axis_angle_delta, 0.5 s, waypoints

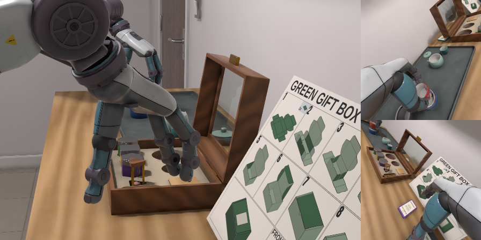R 647 -564 165, 0 0 -100, 85 53 0, 119, tips 21 -14 152, 30 130 154, 6 130 155. L 743 368 113, 1 -1 -100, -87 50 -2, 46, tips 21 -23 153, 30 -90 154, 5 -90 154. Base. Camera 582 -1235 423, 17 95 -26, 98 -17 1

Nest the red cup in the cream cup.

right position: 0.0 -0.1 0.0; rotation: -0.12 -0.03 -0.99 0.2; thumb: 0.0 0.0 0.0; index: 0.0 0.0 0.0; middle: 0.0 0.0 0.0
left position: 0.0 0.5 -2.9; rotation: -0.27 -0.03 -0.96 0.4; gripper: 3.2; thumb: 0.0 -0.8 -0.1; index: 0.0 0.6 -0.1; middle: 0.0 0.3 -0.1
base: 0.0 0.1 0.0
